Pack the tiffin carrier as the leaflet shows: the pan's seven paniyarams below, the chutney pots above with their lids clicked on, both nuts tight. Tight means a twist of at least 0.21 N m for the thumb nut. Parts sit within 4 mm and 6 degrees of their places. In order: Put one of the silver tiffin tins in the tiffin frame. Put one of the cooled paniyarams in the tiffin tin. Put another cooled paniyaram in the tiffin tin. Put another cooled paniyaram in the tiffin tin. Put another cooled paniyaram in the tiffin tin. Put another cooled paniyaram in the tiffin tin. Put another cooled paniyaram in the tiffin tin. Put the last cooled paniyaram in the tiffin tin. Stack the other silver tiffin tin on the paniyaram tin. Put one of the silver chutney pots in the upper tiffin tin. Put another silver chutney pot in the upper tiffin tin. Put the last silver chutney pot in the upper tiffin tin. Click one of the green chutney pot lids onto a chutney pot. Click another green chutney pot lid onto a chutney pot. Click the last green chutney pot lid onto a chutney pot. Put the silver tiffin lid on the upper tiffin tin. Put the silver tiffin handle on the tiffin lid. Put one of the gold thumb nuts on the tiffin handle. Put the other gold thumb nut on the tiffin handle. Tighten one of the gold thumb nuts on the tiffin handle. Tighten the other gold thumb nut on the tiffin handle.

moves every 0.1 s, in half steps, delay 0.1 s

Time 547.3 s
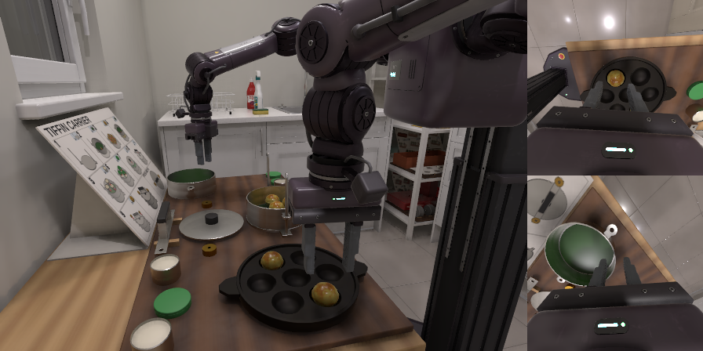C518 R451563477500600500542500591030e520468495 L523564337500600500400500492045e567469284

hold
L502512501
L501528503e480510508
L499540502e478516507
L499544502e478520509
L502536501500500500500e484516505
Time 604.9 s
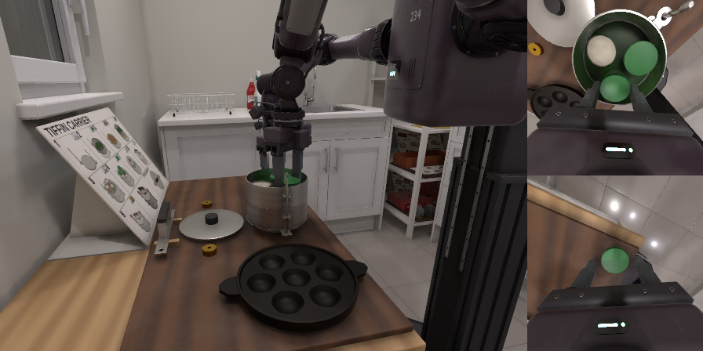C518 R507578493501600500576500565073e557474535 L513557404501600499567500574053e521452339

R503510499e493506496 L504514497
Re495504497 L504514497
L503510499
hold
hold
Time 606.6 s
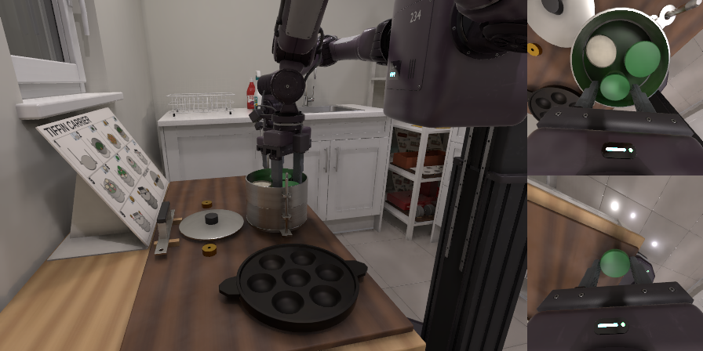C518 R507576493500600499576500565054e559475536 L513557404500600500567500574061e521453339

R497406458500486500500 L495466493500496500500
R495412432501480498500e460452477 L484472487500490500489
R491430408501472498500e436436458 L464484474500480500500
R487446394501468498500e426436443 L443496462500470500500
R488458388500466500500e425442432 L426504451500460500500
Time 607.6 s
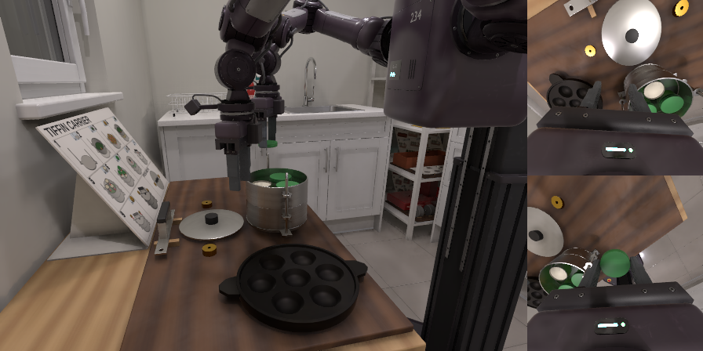C518 R502542448500600500536500593054e534450510 L485550387501600500522500598050e524453330

R490464389497466501500e472454398 L422508451499458502500
R489466391497466501500 L437506461499466502500
R492484401499468502500 L457502471499474502500
R493508418500474500500 L473500482499484502500
R495538444498482499500 L488500494499492502500
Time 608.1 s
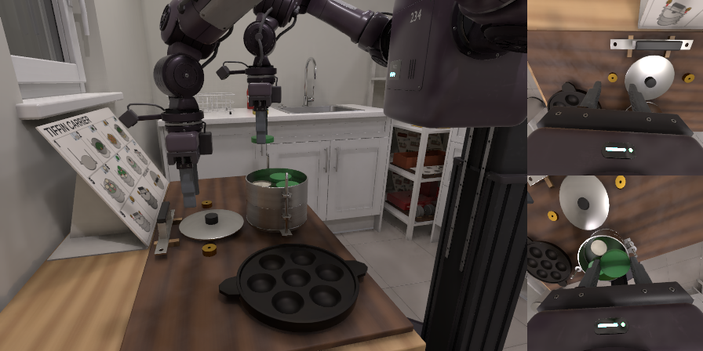C518 R499534418500600501504499600054e526441484 L465552374501600500485500599050e522458332

R498556465497488501500
R500552487499494502500 L501498503
R501538498
R502520501
hold
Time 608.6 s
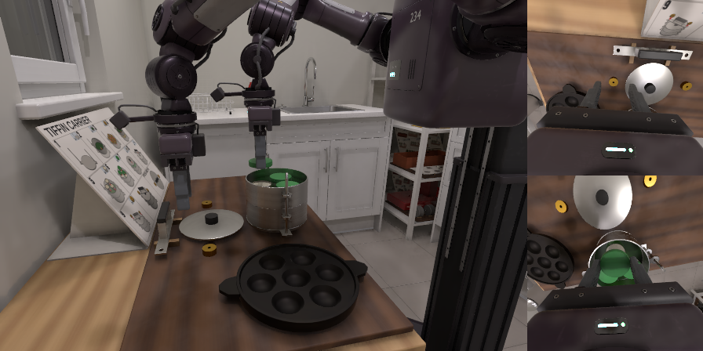C518 R498545409500600500493500600054e521447474 L463553373500600499481501598050e521458332

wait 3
L504498502
R503498504 L503498504
L503498504
R503498504
L504498502
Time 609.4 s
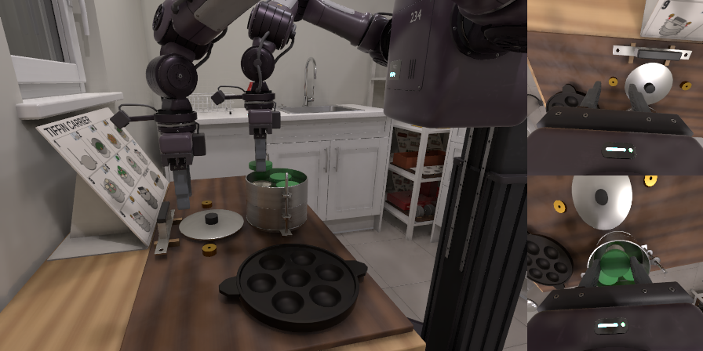C518 R498547409500600500494500600054e521448474 L463553373500600499481501598050e521458333

hold
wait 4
R504518502
R504538502
R502544501
R502540501
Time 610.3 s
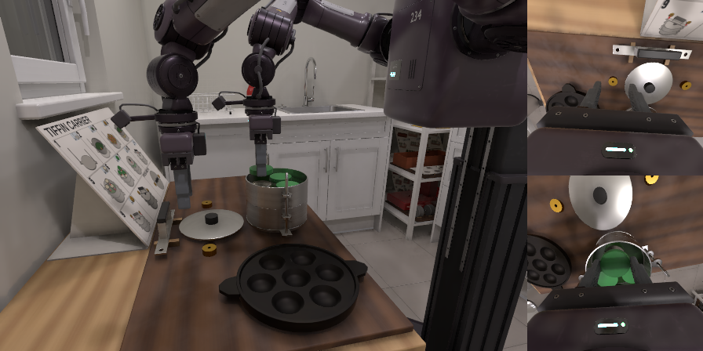C518 R498551409500600500494500600054e520450474 L464553374500600499481501598050e521458333

R502528501
R502518501
R502514501
R504514502
hold
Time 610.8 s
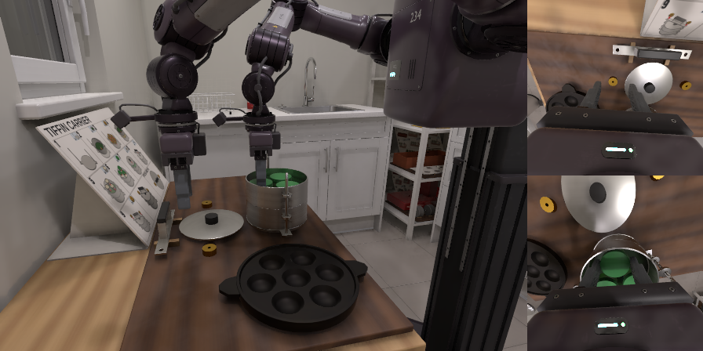C518 R498558409500600500494500600054e518454472 L464553374500600499481501598050e521458332

R504510502
hold
hold
R504510502500500500514
R504510502500500500508
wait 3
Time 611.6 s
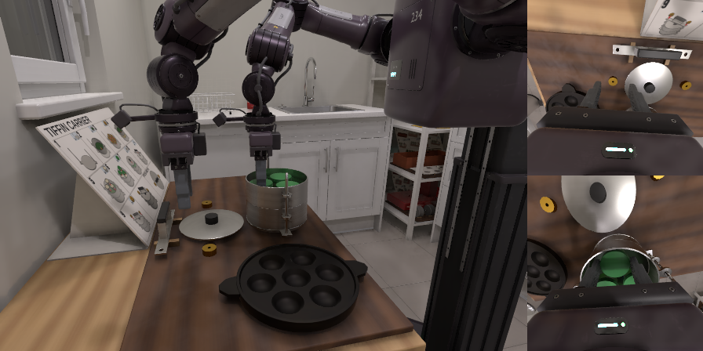C518 R498559409500600500494500600058e518455472 L464553374500600499481501598050e521459333

hold
R504494502
R504480502
R502464501
R502458501
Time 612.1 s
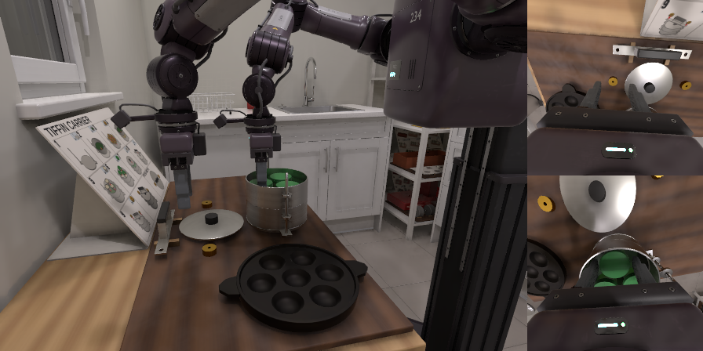C518 R498558409500600500494500600062e518454473 L464553373500600499481501598050e521458332

R501460503
R494466511
R488474523500498500485 L504496502
R473486547 L504486509
R460496569 L505478521
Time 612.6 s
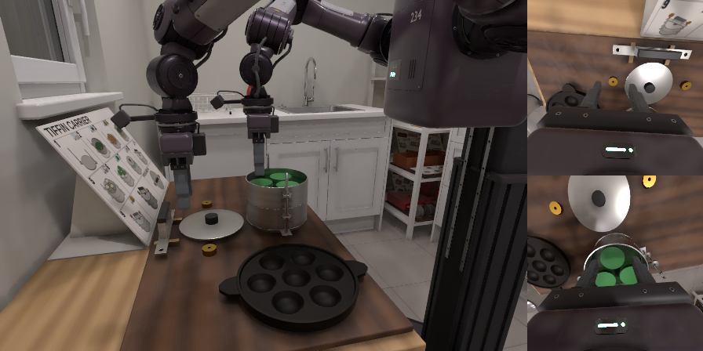C518 R496549411500600500493500600062e521449476 L464552373500600499481501598050e521458332

R449504586 L511490544
R441508596500498500500 L517508567
R440508599e509502539 L522520588
R440508599e508502531 L524526598
R440508598500498500500e503522533 L522542584
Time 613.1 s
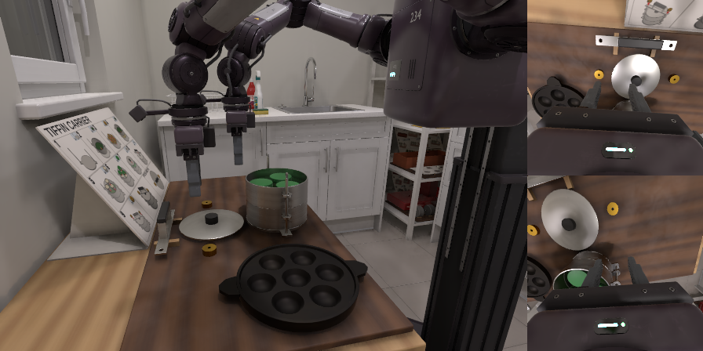C518 R481550434500600500492500600047e523449489 L466552388500600499481501598050e519459340

R442508594e500530530 L516554560
R448508583e499526520 L509550530
R458504568502498501500e497526514 L504536509502500501500
R471502548 L504518500
R483500529 L504504497
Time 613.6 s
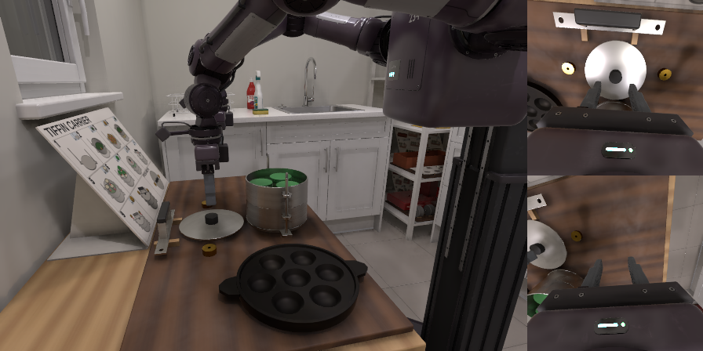C518 R466552459500600500490500600047e524455498 L469564402500600499481501598050e516467351

R493498514
hold
hold
hold
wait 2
R503498495 L505498496
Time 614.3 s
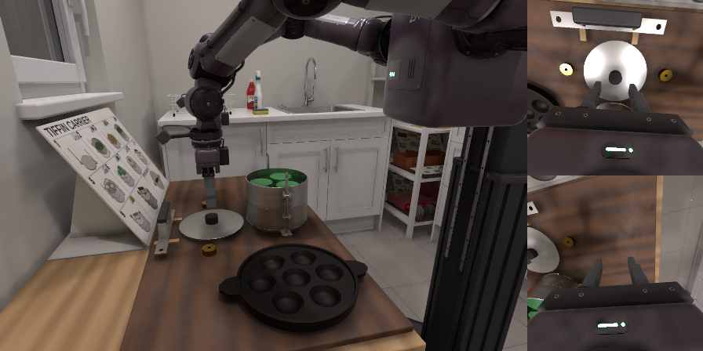C518 R463552463500600500490500599047e524456498 L469565402500600500481500598050e516467351

R504498493
L502498496
hold
L503500499
L503502499
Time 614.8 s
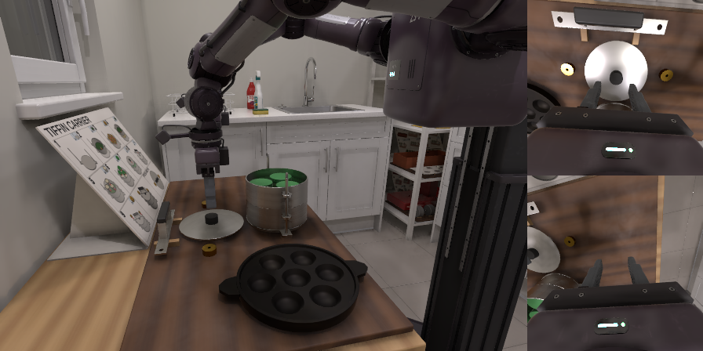C518 R463552462500600500490500600047e524456498 L469565402500600500481500598050e516467350

L501512498
L500526500
L500538500
L498542499
L501536498
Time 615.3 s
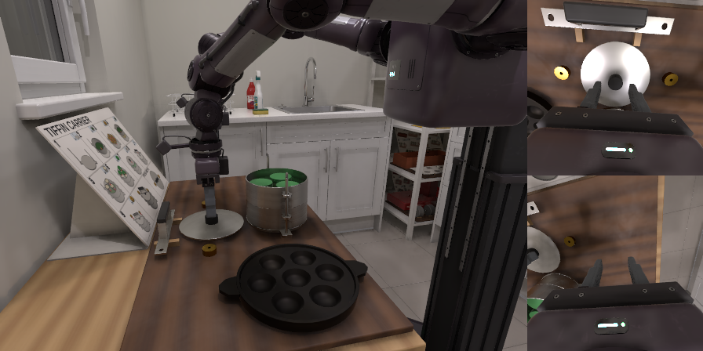C518 R463552462500600500490500599047e524456498 L469571402500600500481500598050e516470352

L503524499500500500474
L503512499
R503498499
hold
hold
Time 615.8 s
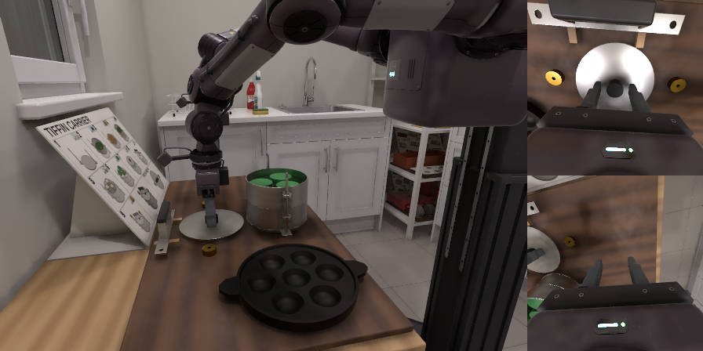C518 R463552462500600500490500600047e524456498 L469577402500600500481500598046e515474353

hold
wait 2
L504496497500500500494
L504484497
L503464499
L503442499e503466499
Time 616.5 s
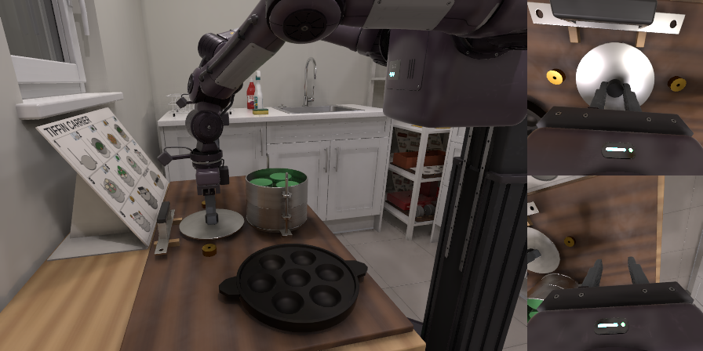C518 R463553462500600500490500600047e524456498 L469576402500600500481501598029e515474353

L503426499e504456500
L504408497
L509394500
L525392504e516436490
L546402508e521432490
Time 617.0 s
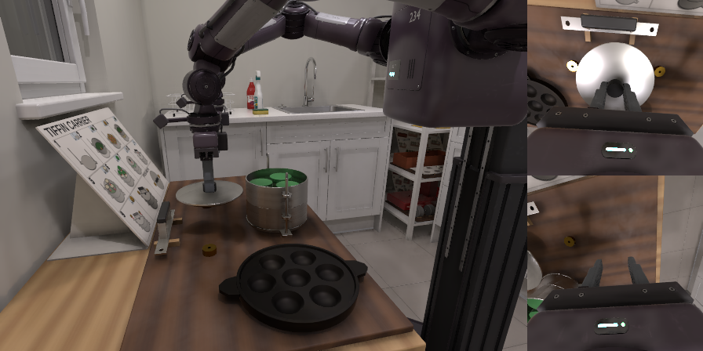C518 R463553462500600500490500600047e524456498 L469554402500600500481500598029e517460349

L571420514e526434484
L594442519500498500500e525444482
L606460521e519462481
L608472522501498498500e520464488
L603488519e516472495
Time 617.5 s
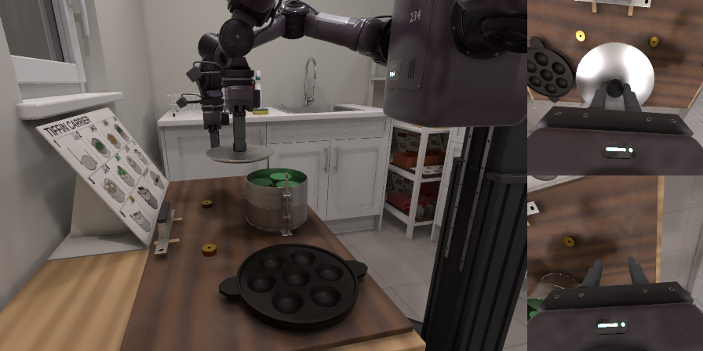C518 R463552462500600500490500600047e524456498 L490534407499600500481500598029e524444343

L590502517e507490499
L570526514
L545546510501498498500
L525546504
L511536501500500500500
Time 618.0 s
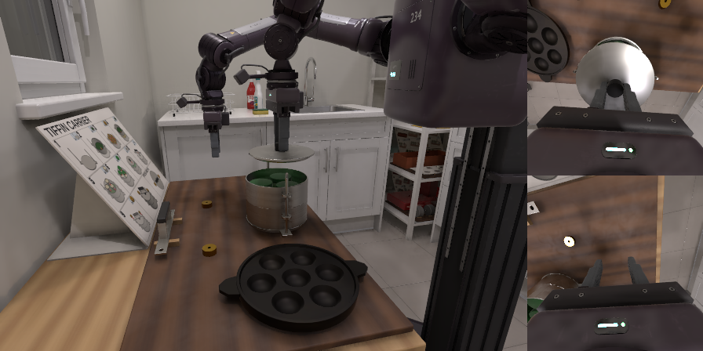C518 R463552462500600500490500600047e524456498 L510538411500600500479500598029e525442343

L504520500
L503504499
hold
hold
hold
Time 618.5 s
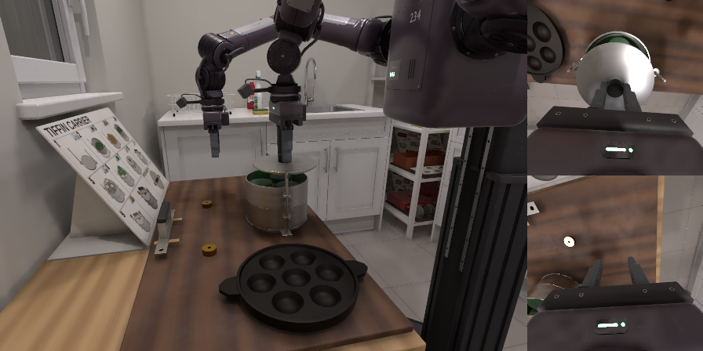C518 R463553462500600500490500599047e524456498 L511544412500600500479500598029e523445344

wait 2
L490506497
L479514496
L479522496
L486526497
L495522497
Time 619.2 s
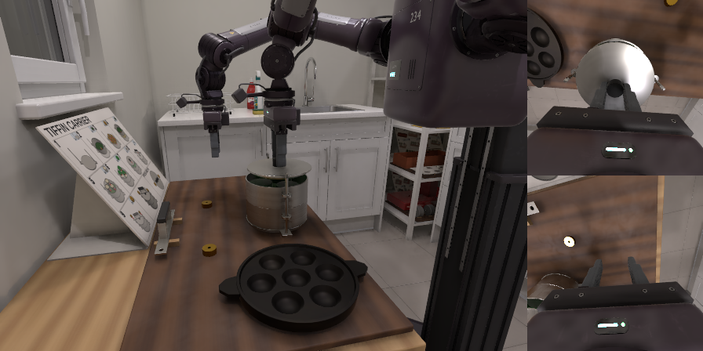C518 R463553462500600500490500600047e524456498 L508547411500600500479500598029e522447345

L499514497
L503510499
L503510499
hold
hold
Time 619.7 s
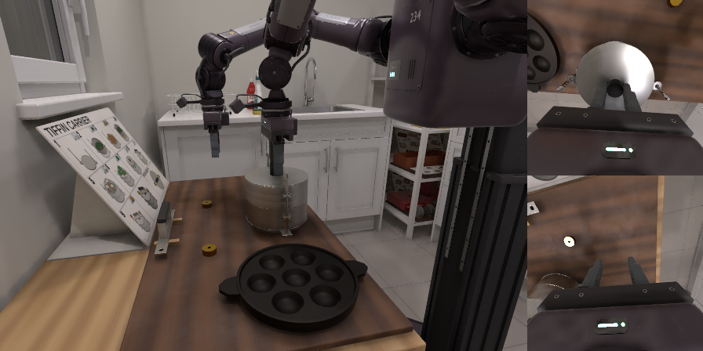C518 R463552462500600500490500599047e524456498 L507551411500600500479500598029e521450346

hold
L504502497500500500514
L504502497500500500511
hold
hold
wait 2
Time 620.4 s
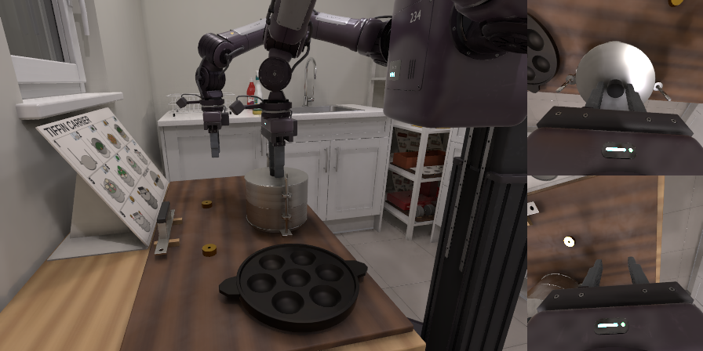C518 R463553462500600500490500600047e524456498 L507552411500600500479500598040e521450346

L503488499
L503470499
L501462498
L499464497500498500500e510478498
L487472491500488500500
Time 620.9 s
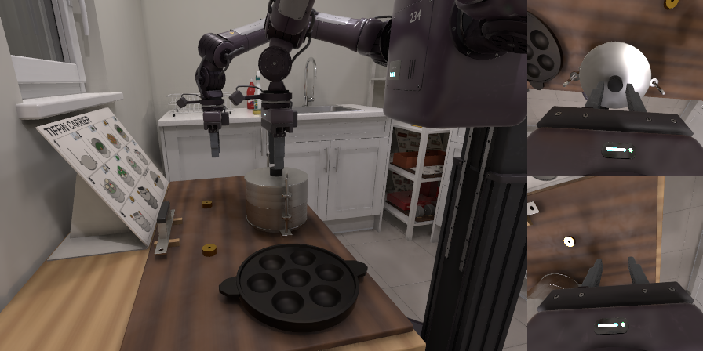C518 R463552462500600500490500599047e524456498 L507546411500600500479500598040e522447345

L466482483500472500500
L440496473500454500500
L416510461500436500500
L402516454500424500500
L396518453500418500500
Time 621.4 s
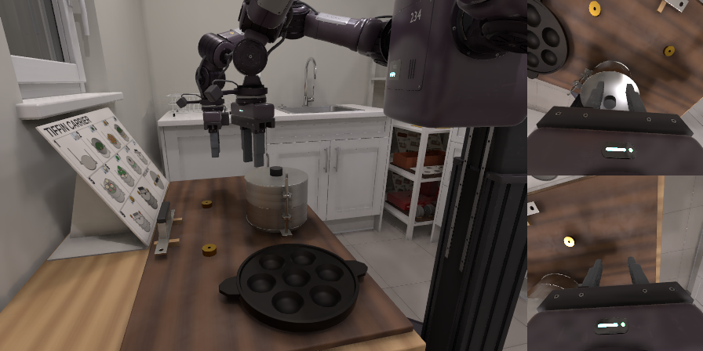C518 R463553462500600500490500600047e524456498 L491545404501600500441500581040e522448342

L392518451499416502500
L392518451499416502500e484536526
L394516452499418502500e484536539
L400516455499422502500
L415520460499432502500
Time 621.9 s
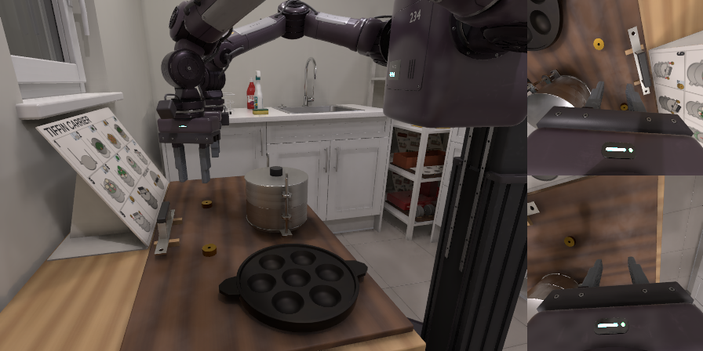C518 R463552462500600500490500600047e524456498 L461550391501600500401501515040e518458346

L434526470499448502500
L459528483499466502500
L484530492501484503500
L497524496501496503500
L502512496
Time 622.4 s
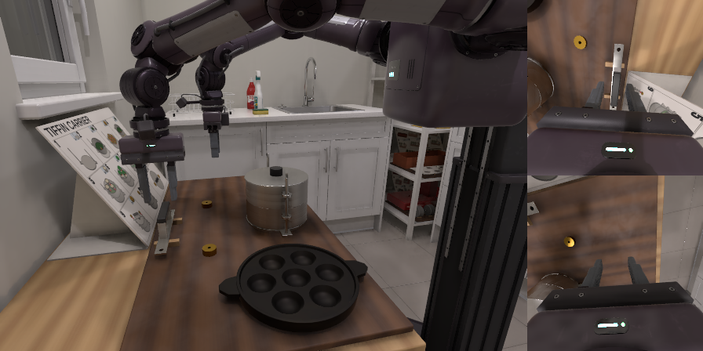C518 R463553462500600500490500600047e524456498 L447557385501600500402501479040e516469358

L505502498
hold
hold
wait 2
L508498497
hold
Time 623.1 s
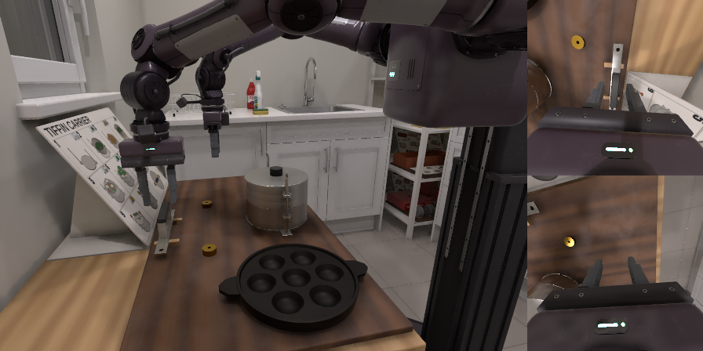C518 R463552462500600500490500600047e524456498 L447558385500600500402500479040e516470358

hold
hold
L505514498
L503530499
L503542499
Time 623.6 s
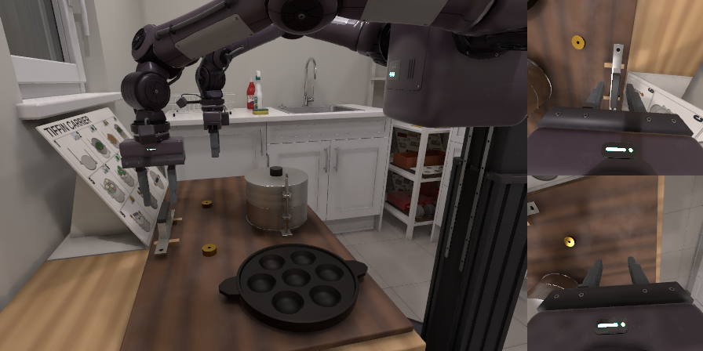C518 R463552462500600500490500599047e524456498 L447558385500600500402500479040e516471357

L504544500
L505536498
L504522497500500500472
L505510498
hold
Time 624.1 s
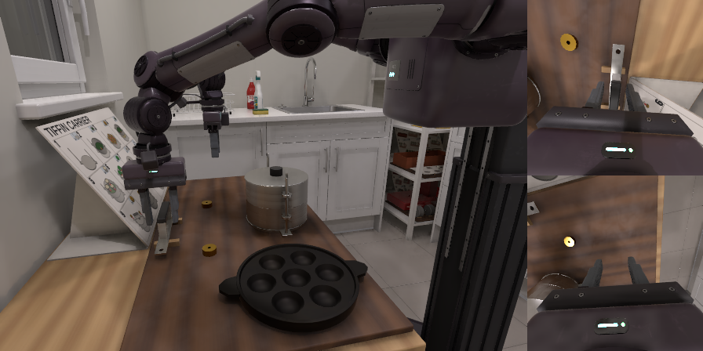C518 R463553462500600500490500599047e524456498 L447570385500600500402500479040e515478361

L506498497
hold
hold
L506496497
L506484497500500500493
L505470498
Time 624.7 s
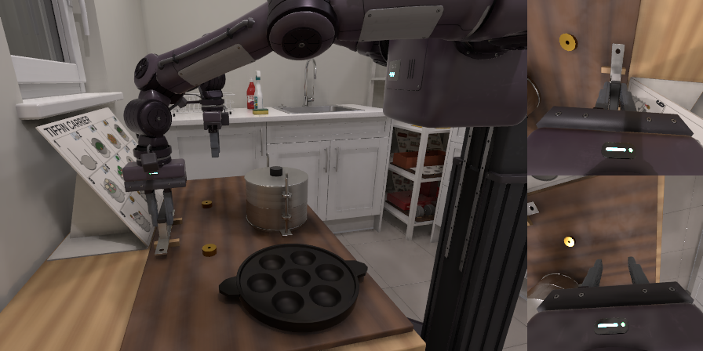C518 R463553462500600500490500600047e524456498 L447570386500600500402500479017e515478361

L509460500
L518454500
L536440505
L557430512e507442443
L584432521e513438435
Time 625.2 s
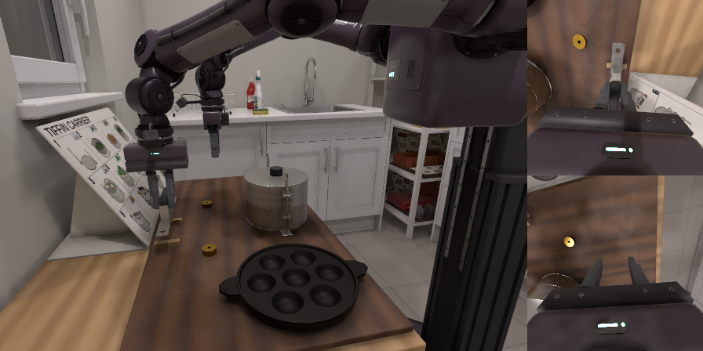C518 R463553462500600500490500600047e524456498 L450559387500600500402500479017e516470354

L604440529e521430446
L612450531e525436457
L615454530e524446467
L614456532e524452476
L611456533e524452488
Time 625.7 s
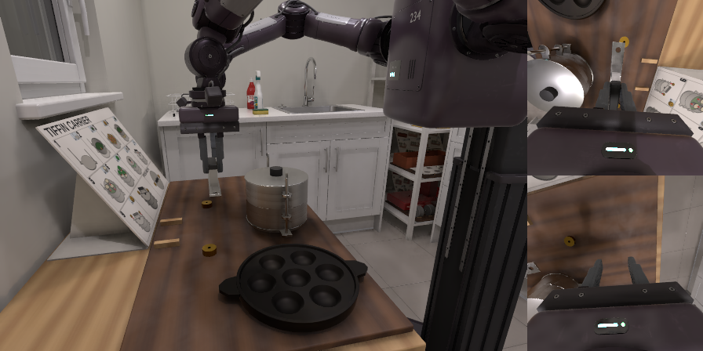C518 R463552462500600500490500600047e524456498 L473544393499600500402499479017e522452338

L602462528e522456496
L589466524e517468498
L567474519
L543484513
L520492506
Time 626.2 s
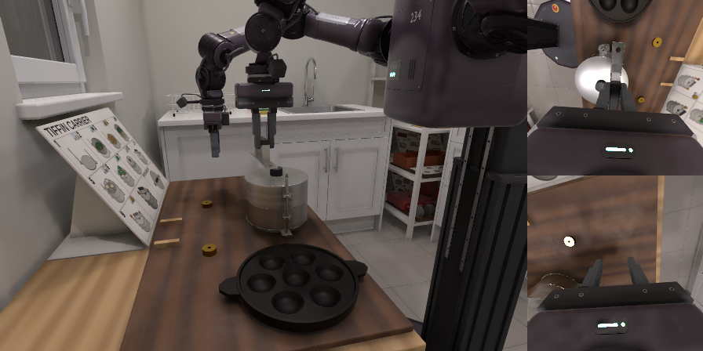C518 R463552462500600500490500600047e524456498 L501533402500600500402500479017e528441335

hold
L503498499
hold
hold
hold
hold
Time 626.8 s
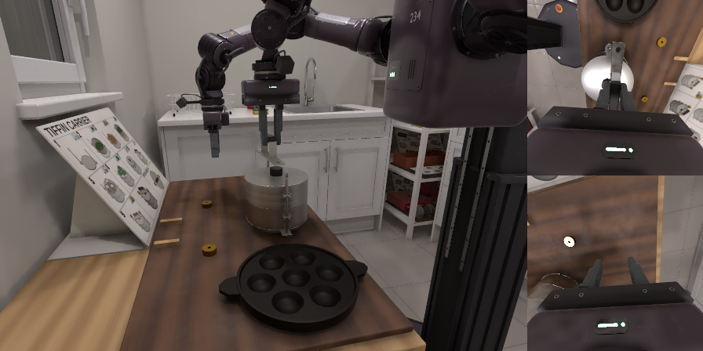C518 R463552462500600500490500599047e524456498 L504533403500600500402500479017e528441335

L500500500
hold
hold
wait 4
L518504505
L530510511501500503500
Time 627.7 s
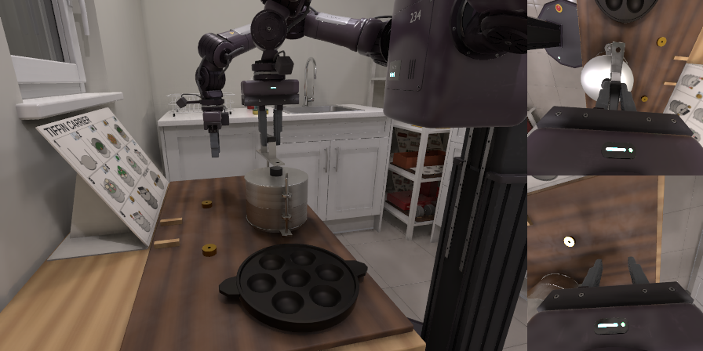C518 R463553462500600500490500600047e524456498 L504533403500600500402500479017e528441336

L527514509
L516516504
L509518500
L504518497
L502518501
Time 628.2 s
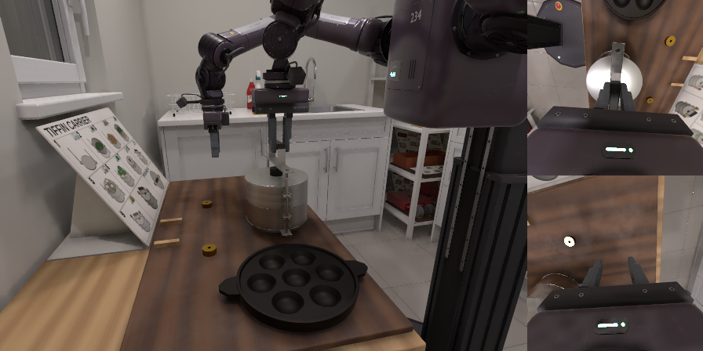C518 R463552462500600500490500600047e524456498 L508537405499600500402500479017e526443336

L503516499
L503508499
L504502497
hold
hold
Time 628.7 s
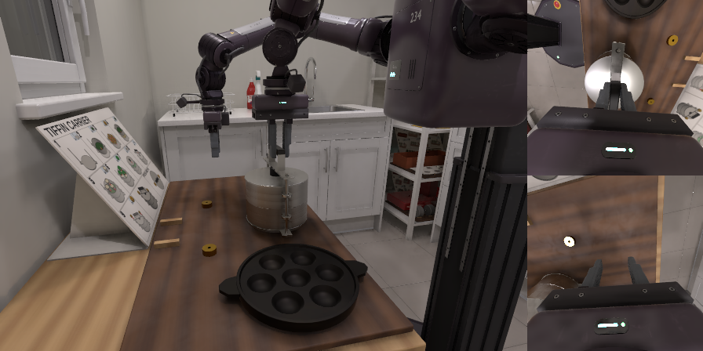C518 R463552462500600500490500600047e524456498 L508540405499600501402499479017e525445336

L502502496498500499515
hold
hold
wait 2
L503500499
R503492495 L503488499
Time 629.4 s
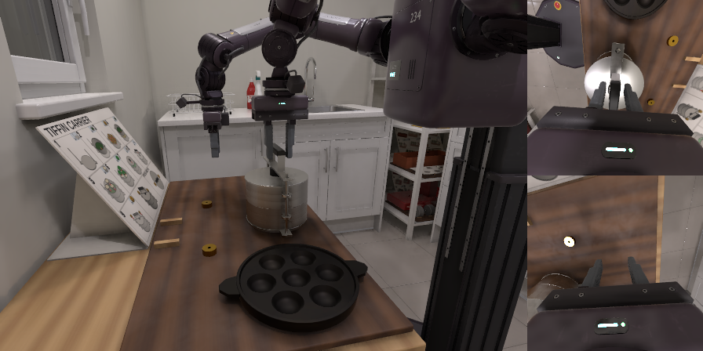C518 R463553462500600500490500600047e524456498 L508540405500600500402500479032e525445337

R503480490 L503470499
R501480476 L503460499e512478499
R499492454 L503462499
R496506433 L497466494e512478499
R495514414 L487468486e519470498
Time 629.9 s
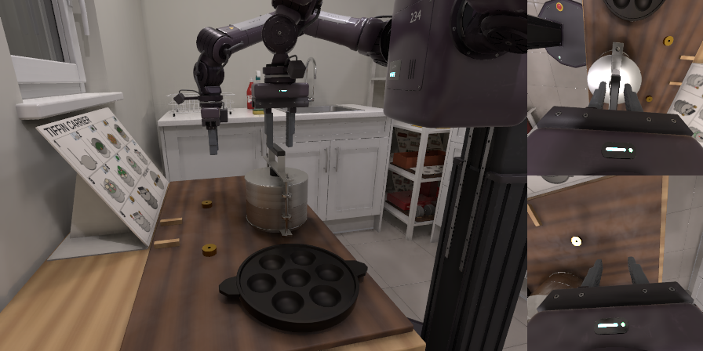C518 R463550457500600500490500599047e523455494 L508533405499600500402499479032e527441336

R493524404 L472482472500500500514e517476493
R496536408 L457508457e506498485
R497548424 L443530446e496518482
R498560452 L429546436e490528481
R499556475 L424556434e485534485
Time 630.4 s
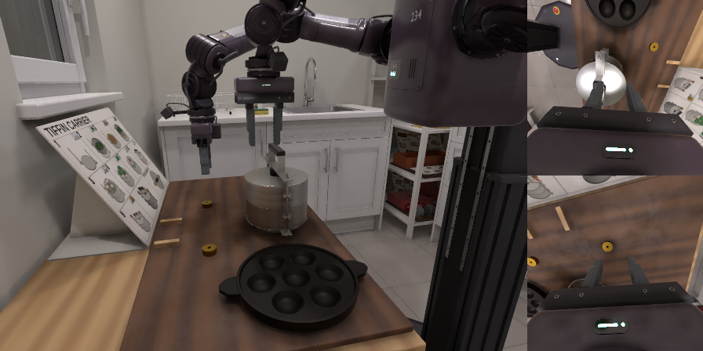C518 R461558433501600500490500600047e517462476 L498533396500600500402500479046e530438333

R500540491 L424558434e484534492
R503524499 L429564436
L436576445e473562495
L452586457500498500500e471570499
L470586471e473570504
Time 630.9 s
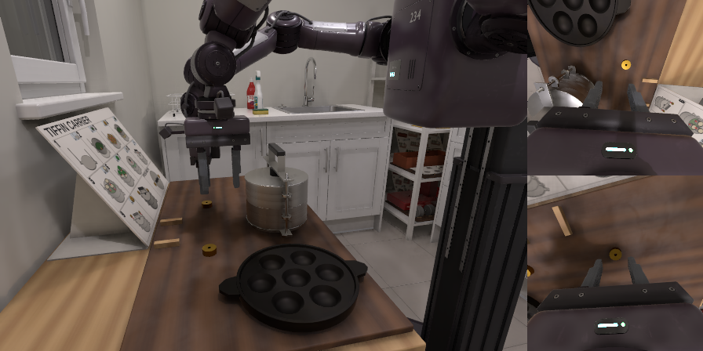C518 R461568430500600500490500600047e515468472 L478551378500600500402500479046e526449329

L487572486e479564501
L497552496
L502528501
L504510502
hold
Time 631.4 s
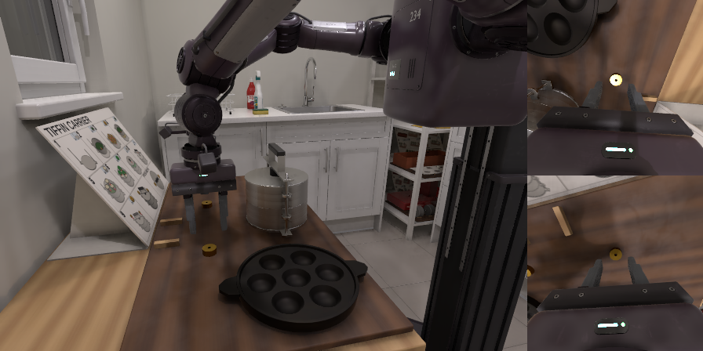C518 R460568430500600500490500599047e515468472 L473568374501600500402501478046e522462329

hold
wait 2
R503500504 L501496503
hold
hold
R504498502
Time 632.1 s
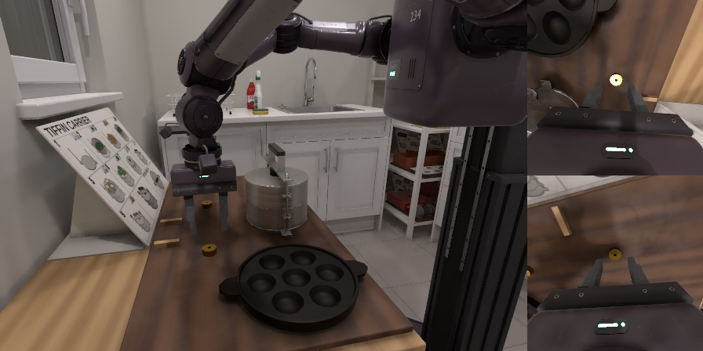C518 R460568430500600500490500599047e515468473 L473568374500600500402500478046e522463329

hold
hold
R504512502
R504528502
R504540502
R501540503
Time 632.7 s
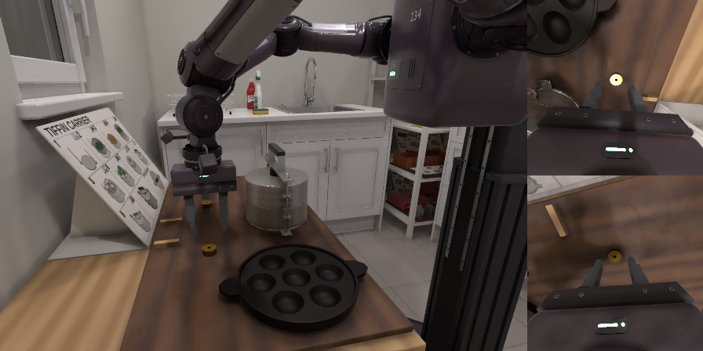C518 R461573430500600500490500599047e515470472 L473568374500600500402500478046e521463329

R502534501
R502522501499500502475
R504510502
hold
hold
